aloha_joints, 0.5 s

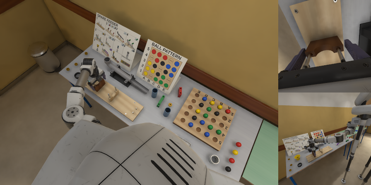R joints -90 89 103 72 86 77 -57, 595 502 834, 0 -1 -100, 97 -25 0, 105. Torso joints 667. Base. Camera 188 20 1770, 42 18 -89, 37 -93 -1
[-1.577, 1.555, 1.798, 1.261, 1.505, 1.352, -0.990, 0.95, 0.667, 0.000, 0.000, 0.000]

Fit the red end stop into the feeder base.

[-1.599, 1.686, 1.710, 1.317, 1.414, 1.468, -0.965, 0.59, 0.667, 0.000, 0.000, 0.000]
